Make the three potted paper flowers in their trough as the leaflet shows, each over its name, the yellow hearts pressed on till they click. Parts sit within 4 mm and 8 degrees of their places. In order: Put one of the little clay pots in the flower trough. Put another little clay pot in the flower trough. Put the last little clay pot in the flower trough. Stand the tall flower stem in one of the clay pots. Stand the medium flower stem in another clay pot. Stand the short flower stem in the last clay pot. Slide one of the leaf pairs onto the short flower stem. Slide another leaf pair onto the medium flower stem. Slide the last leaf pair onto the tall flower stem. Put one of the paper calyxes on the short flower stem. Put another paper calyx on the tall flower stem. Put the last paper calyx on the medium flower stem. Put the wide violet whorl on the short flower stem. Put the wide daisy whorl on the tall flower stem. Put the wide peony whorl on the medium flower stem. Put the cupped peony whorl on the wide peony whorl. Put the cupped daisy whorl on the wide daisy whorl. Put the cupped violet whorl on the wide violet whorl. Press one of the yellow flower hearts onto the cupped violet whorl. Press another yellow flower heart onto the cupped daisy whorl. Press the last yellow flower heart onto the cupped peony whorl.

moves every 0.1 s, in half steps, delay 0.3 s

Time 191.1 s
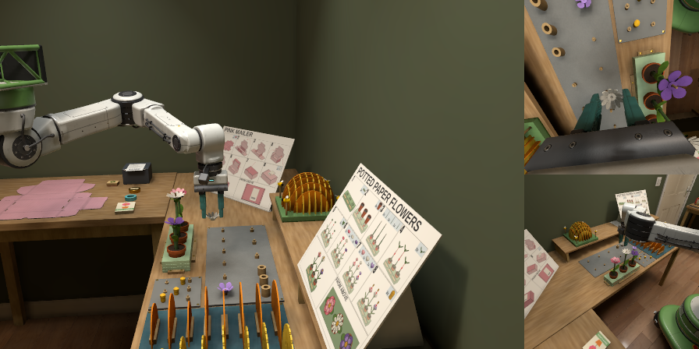C518 R459629572501600501400501491039e388556623

R427448566
R430462566
R448490550
R467514530
R486522511
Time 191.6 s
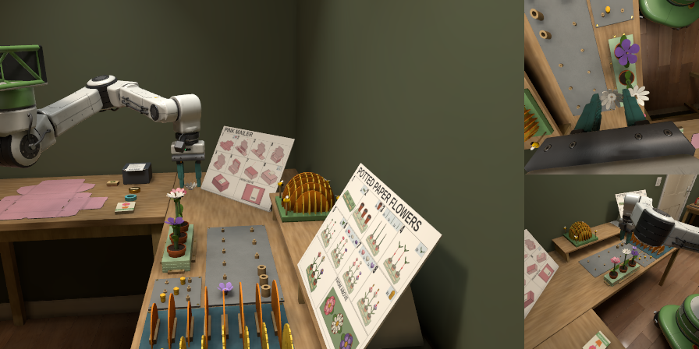C518 R442613585501600501400501491039e369548631

R495514504
hold
hold
hold
R489506486500498500500
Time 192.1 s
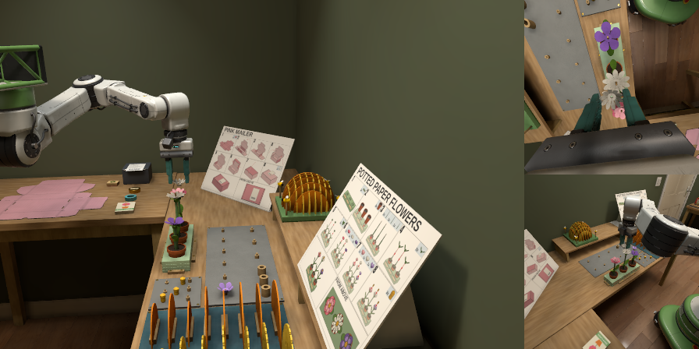C518 R434614593500600501400500491039e359549635

R479512476
R483516481
R494516492
R499516498
R500514500
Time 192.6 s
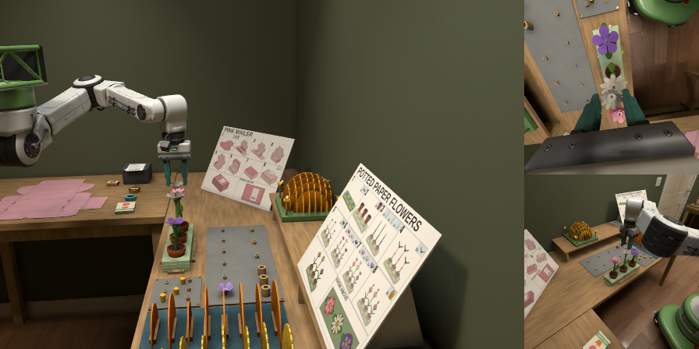C518 R432616590500600501400500490039e359549635

R500510500
hold
hold
hold
R500504500
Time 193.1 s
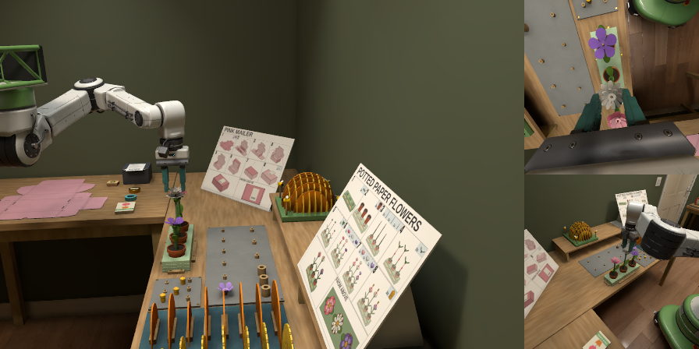C518 R431620589500600500400500490039e359551635

R500510500
R500510500
R500504500500500500512
hold
hold
hold
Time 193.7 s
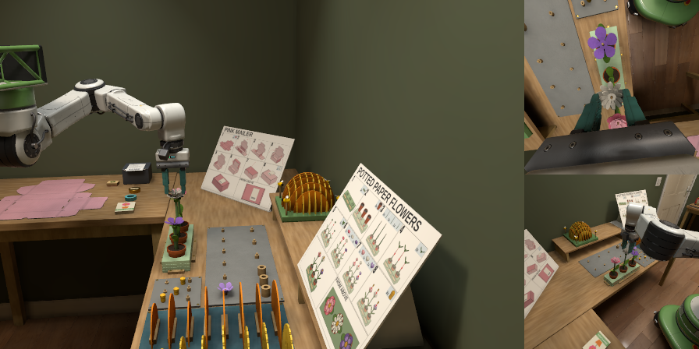C518 R431621589500600501400500490039e360552636

hold
hold
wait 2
R499482498
R502464496500500500503
R511448479500504500500
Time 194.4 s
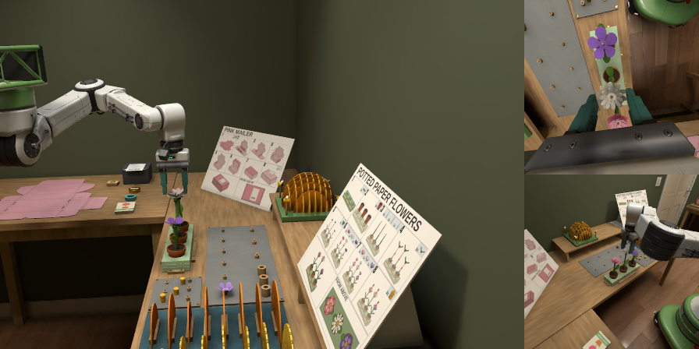C518 R431621589500600501400500490051e360552636

R526446458500508500500
R541470431500510500500
R550504411500510500500
R554532403500510500500
R553542404500510500500
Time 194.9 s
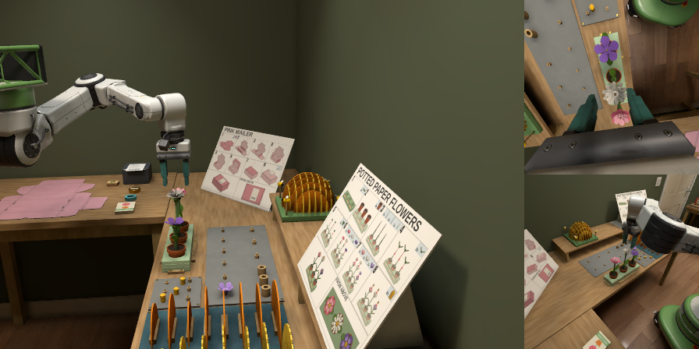C518 R434612585500600500400500493054e363547633

R552550407500510500500
R552554410499512498500
R550558411499512498500
R550560414499510498500
R550564414500510500500
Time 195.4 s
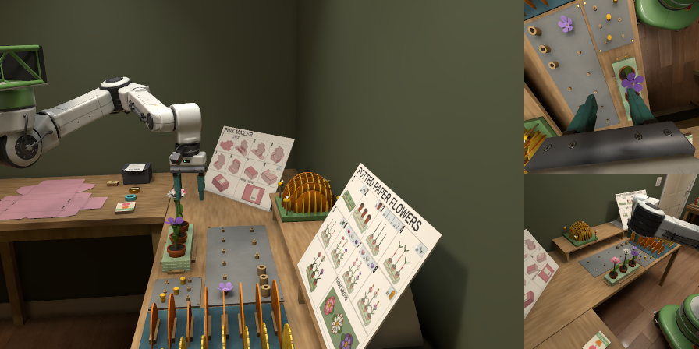C518 R448619562500600501400500502054e388551622

R550566417500510500500
R547568419499512498500
R543572422499510498500
R543580427500510497500
R539584432500510497500
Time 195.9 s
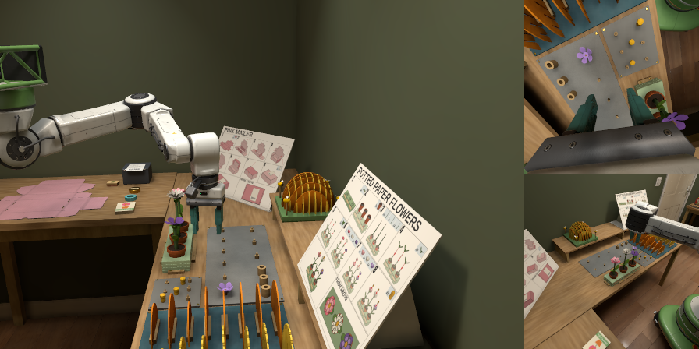C518 R462635540499600500401499512054e408562605

R528576454499510498500
R515562476
R507536492500502500500
R502514496
hold
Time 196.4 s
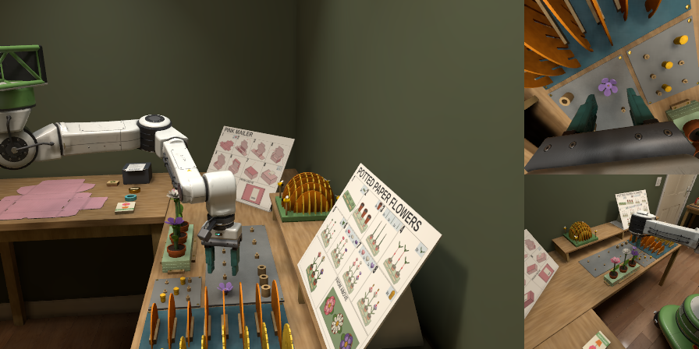C518 R472656522500600500402500521054e420576587

hold
hold
R500514500
R501526502499500498486
R498524501
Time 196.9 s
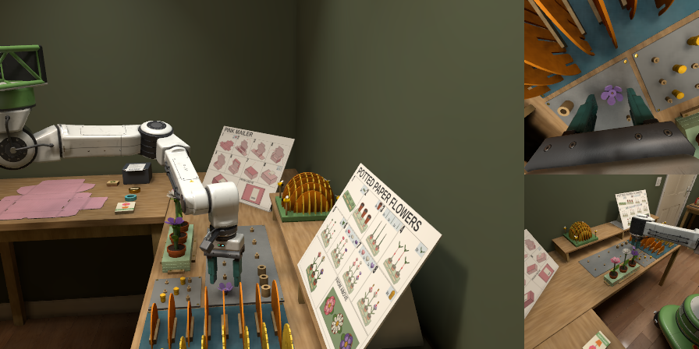C518 R473660521500600500402500522054e421579585

hold
hold
hold
hold
hold
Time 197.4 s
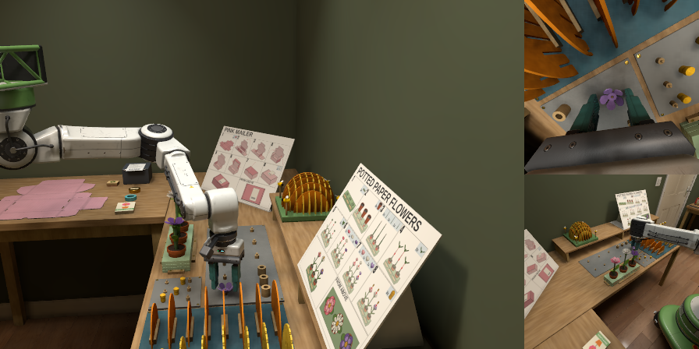C518 R473664521501600500402501522043e420581585

hold
R500482500
R500462503
R489436516
R477418533
R464414552
R453422566
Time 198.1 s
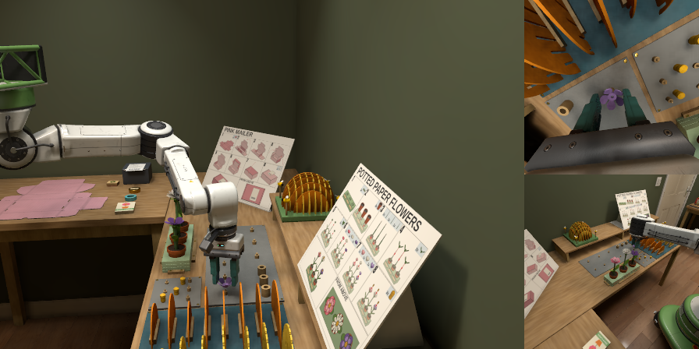C518 R472657523501600500402501522040e420577588

R447432576
R442438579
R442444582
R441448585
R440452586
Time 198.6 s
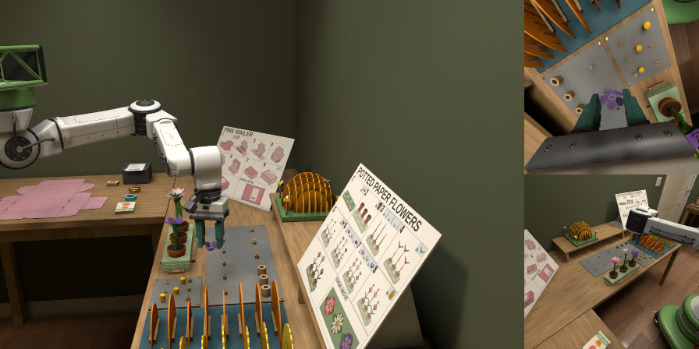C518 R462639537501600500402501522040e411565602

R438456587
R438464587
R441474585
R454498565
R472518539
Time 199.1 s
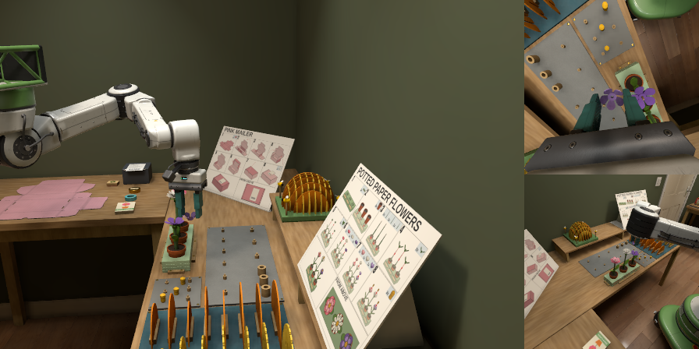C518 R446627559501600500403501522040e391555621

R488522517
R496512505
hold
hold
hold
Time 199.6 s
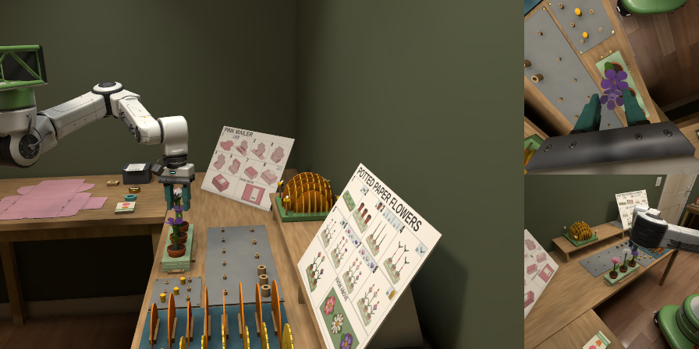C518 R437628570501600500402501522040e376554630

R489504486
R478506474
R481510479
R494514492
R499516498
R500514500
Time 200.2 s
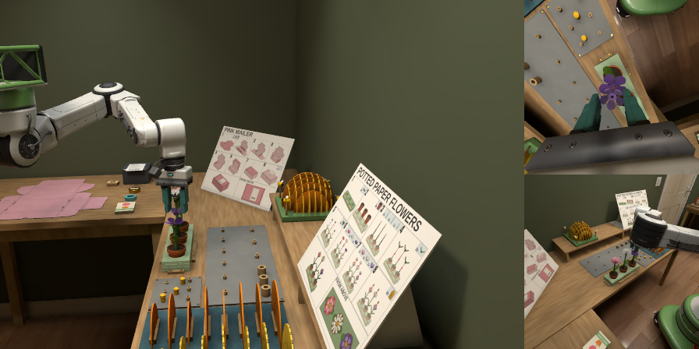C518 R435629568501600500402501522040e376554630

R500510500
R500504500
hold
hold
R500504500
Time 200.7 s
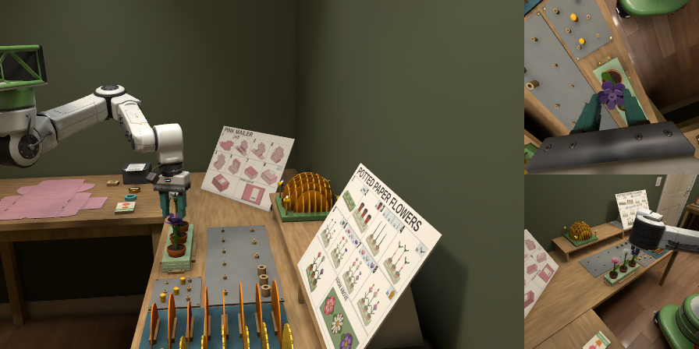C518 R434632567501600500402501522040e377556630

R500510500
R500510500
R500506500500500500511
hold
hold
hold
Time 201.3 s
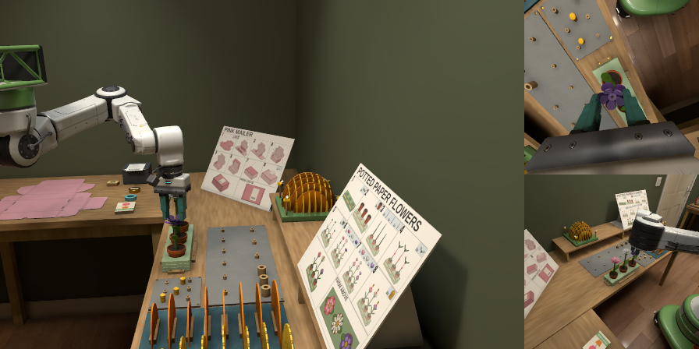C518 R434634567501600500402501522040e377558630

hold
hold
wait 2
R499482498
R499464496500500500476
R501450482
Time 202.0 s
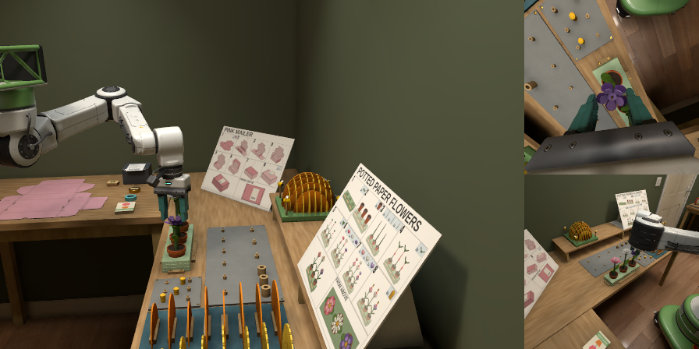C518 R434634567501600500402501522051e377558630

R505454461
R509478433
R512508413
R511532406
R511544409
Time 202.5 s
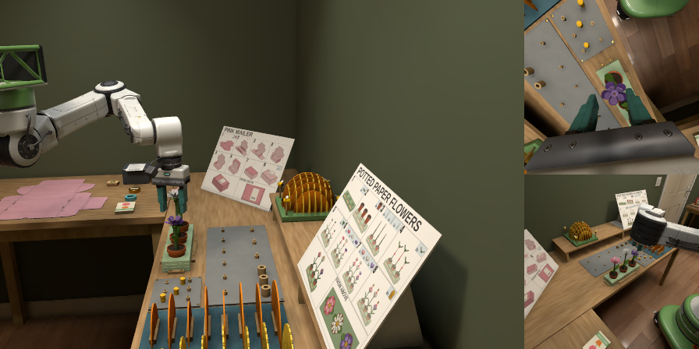C518 R434626563501600500402501522045e379552628

R509554413
R510560417
R507568424
R508576431
R506584445500500500500
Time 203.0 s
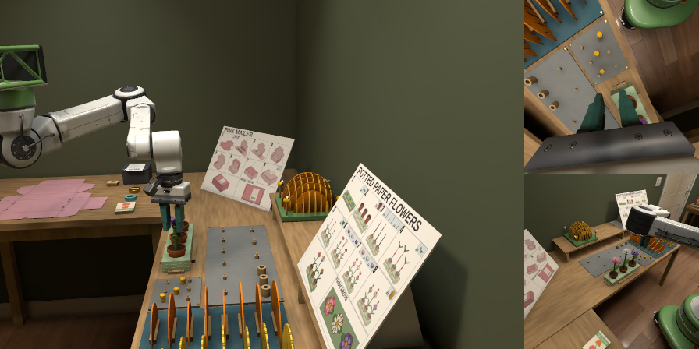C518 R438634541500600500402500522027e398557615

R506586458
R503574475
R500558487
R499532496
hold
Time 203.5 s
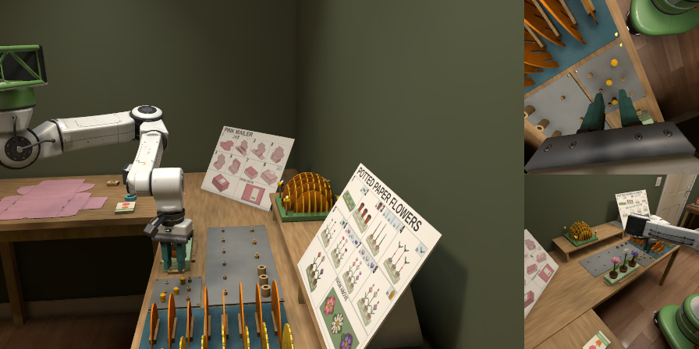C518 R440654524500600500402500522027e411572602

hold
hold
R501516502
R501530502500500500479
R498526501
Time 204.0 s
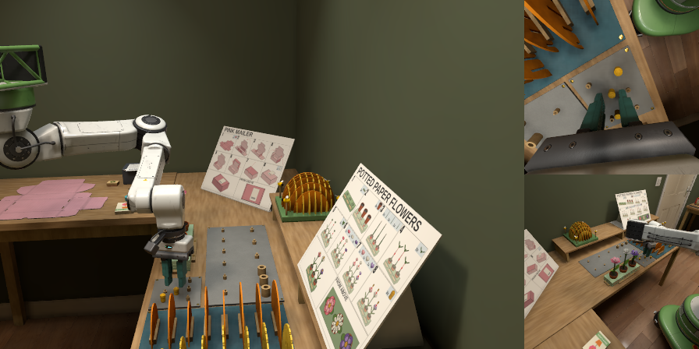C518 R440662523500600500402500522027e413577600

hold
hold
hold
hold
hold
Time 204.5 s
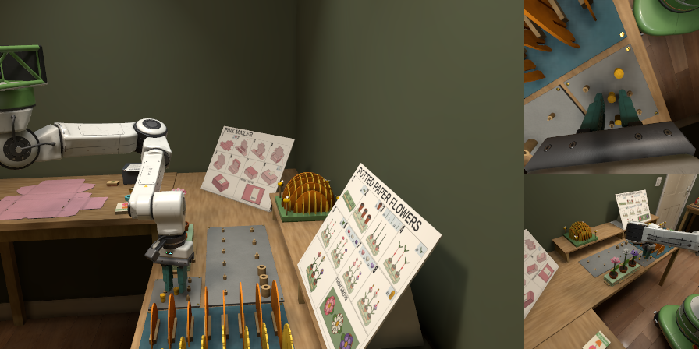C518 R441666523500600500402500522025e413580600

hold
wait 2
R500482500
R500462503
R498432514
R496410531
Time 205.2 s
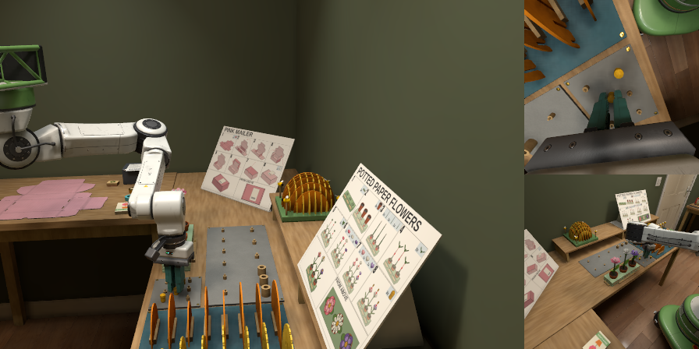C518 R440666523500600500402500522013e413580600

R493402553
R492406569
R491412580e439442564
R490418586
R489424591
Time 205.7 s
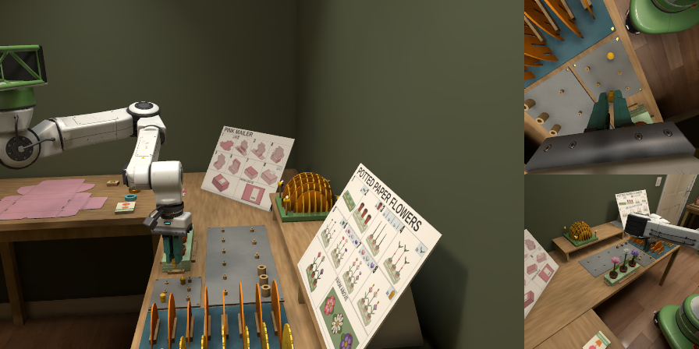C518 R439644533501600500402501522013e405564609

R489428594
R487436595
R488450593
R492482572
R496510544
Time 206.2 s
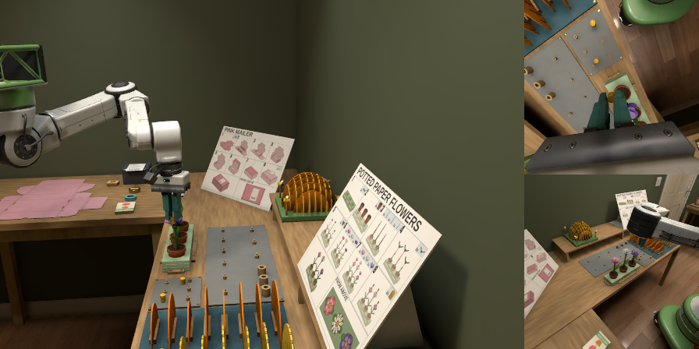C518 R436626554501600500402501522013e389553622

R499518518
R499512506
hold
hold
hold
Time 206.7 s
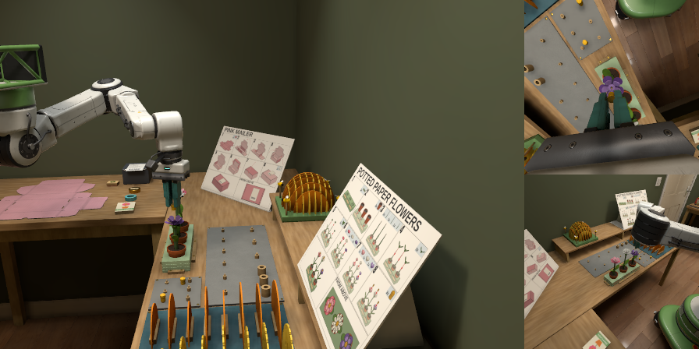C518 R434624567500600500402500522013e376551629

R500522500
R500542500
R500540500
R499522498
R499510498
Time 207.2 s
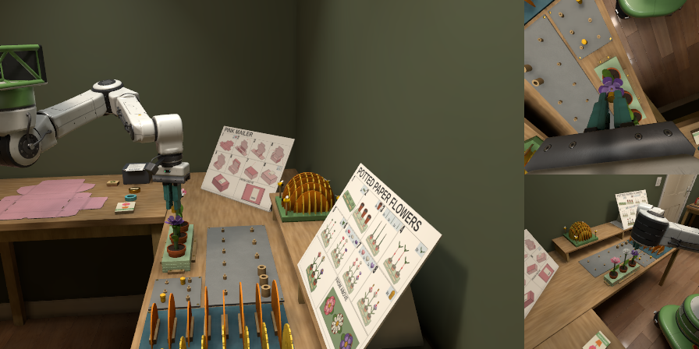C518 R434627567500600500402500522013e376552629

hold
R500500500
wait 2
R500506500
R500514500
R500514500
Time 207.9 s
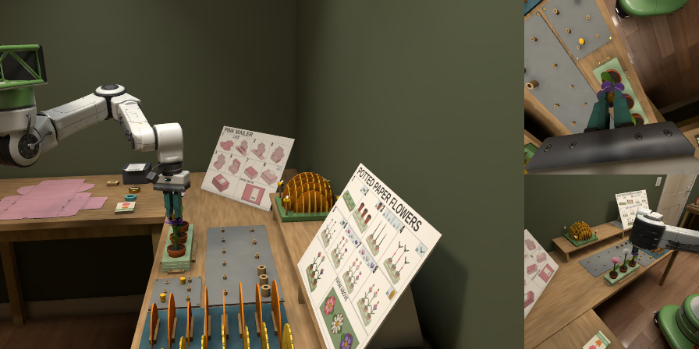C518 R434632567500600500402500522013e377556630

R498514501
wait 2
R497502500
R497492500
R497490500
R500490500
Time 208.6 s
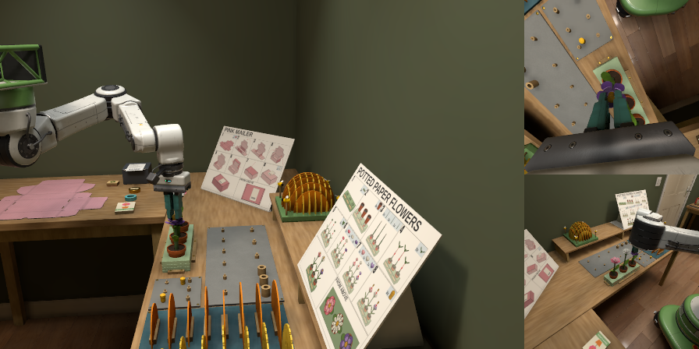C518 R434632567501600500402501522013e377557630

R500496500
hold
hold
R500504500
R500506500
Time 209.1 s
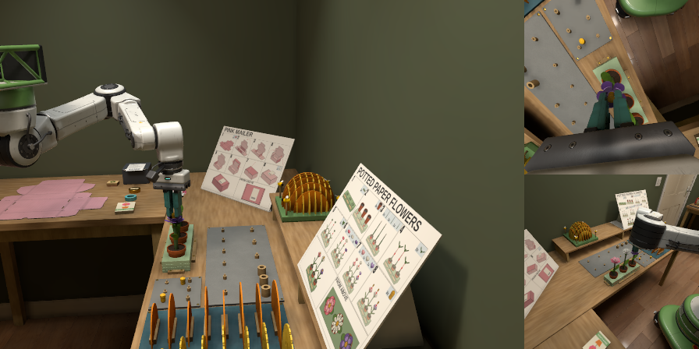C518 R434631567500600500402500522013e377556630

R500506500
R500504500500500500511
hold
hold
hold
hold
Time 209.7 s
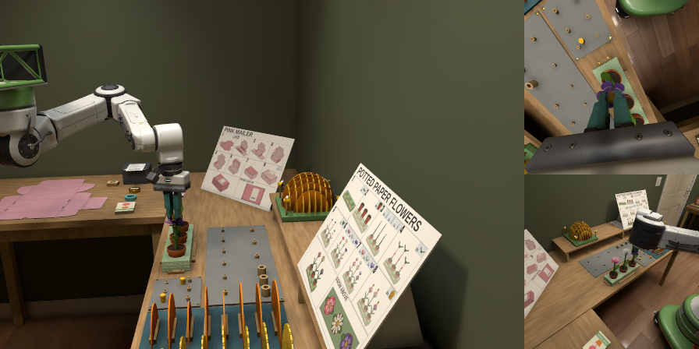C518 R434632567500600500402500522013e377556630

hold
hold
hold
R500482500
R500464497500502500500
R503452485500510500503
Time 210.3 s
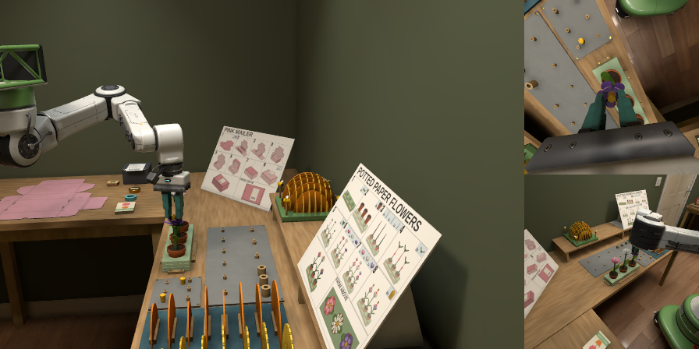C518 R434632567500600500402500522024e377556630

R508456471500520500500
R512484450500530500500
R517516434500534500500
R520542427500534500500
R518554431500534500500
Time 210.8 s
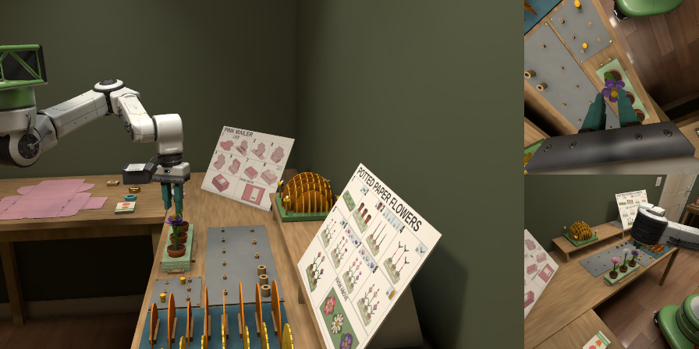C518 R435624564500600500404500529024e378552628

R514564436500536500500
R514568442500536500500
R514572449500536500500
R512576456499534498500
R509582466499534498500
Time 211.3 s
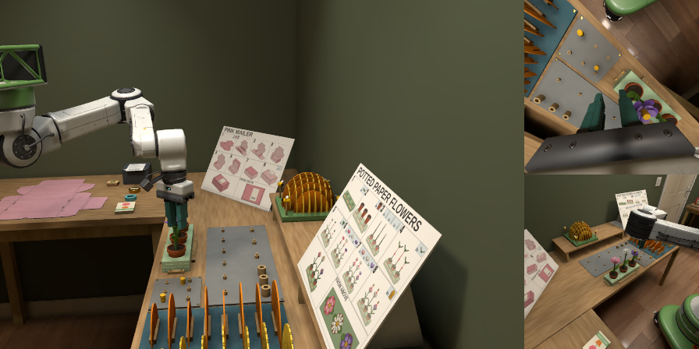C518 R440634547500600500418500557027e394559619

R506582475500534500500
R503570485500528500500
R501552494499518498500
R499528498499508498500
R500510500
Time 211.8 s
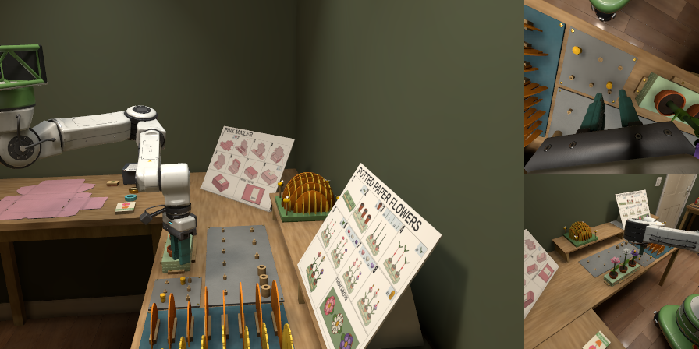C518 R443655537500600500440500580027e404572610

R500500500500500500500
R500498500
hold
R500508500
R500524500
R500528500500500500479
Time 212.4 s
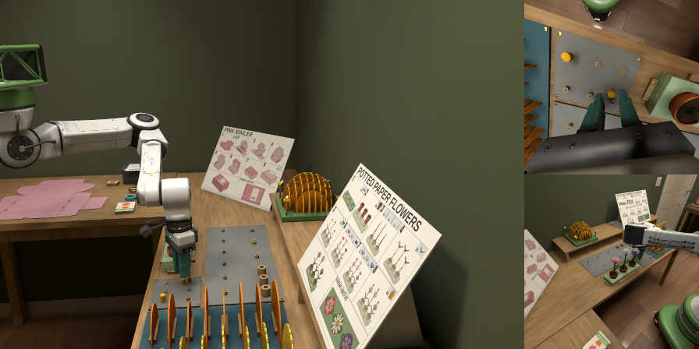C518 R443662536500600500447500585027e405577609

R500516500
hold
hold
hold
hold
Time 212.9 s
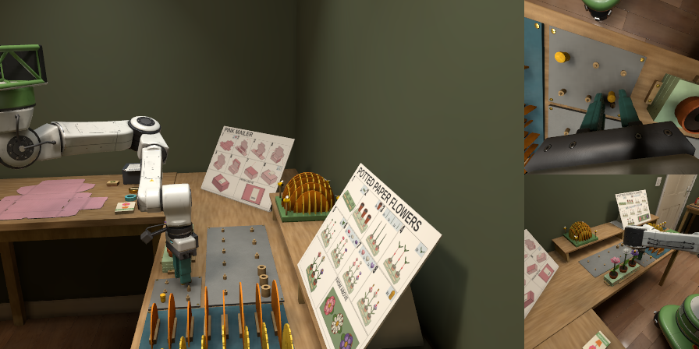C518 R443666536500600500447500584027e405580609

hold
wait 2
R500482500
R500462500
R499434508
R496412521
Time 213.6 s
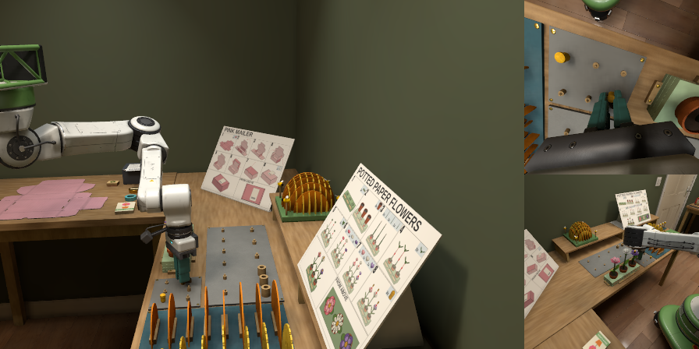C518 R443666536500600500446500584013e405580609

R495402536
R492404549
R490410560
R489414568
R489418574
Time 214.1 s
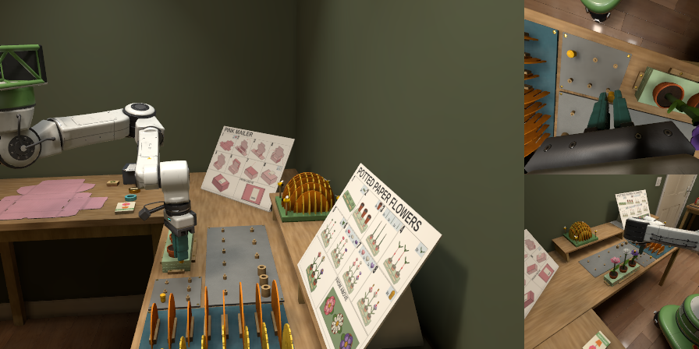C518 R442649540501600500446501584013e402567613

R488422577
R486426581
R487430583
R485434587
R487440588
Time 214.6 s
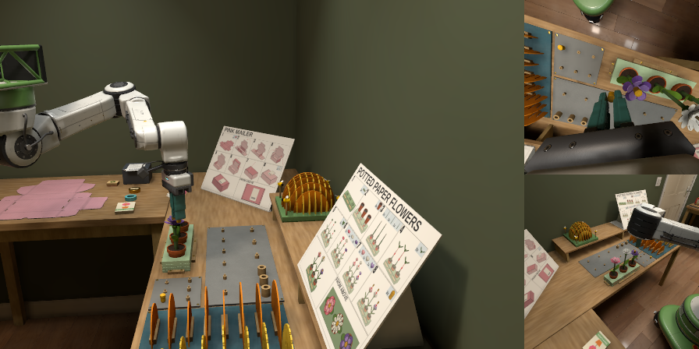C518 R439626558501600500447501585013e385552624

R486452591
R487470585
R490502563
R495528534
R498528511
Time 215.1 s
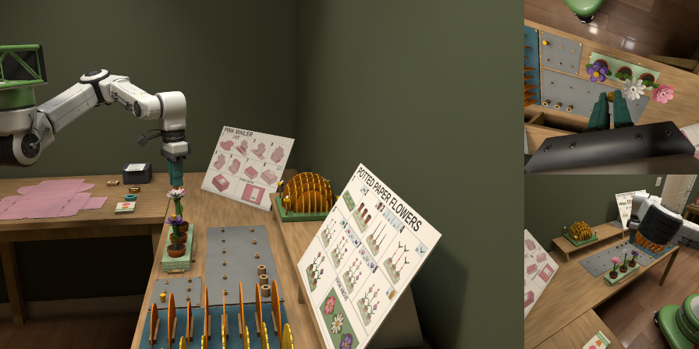C518 R435610580501600500447501585013e365544632

R500516503
hold
hold
hold
R494506499
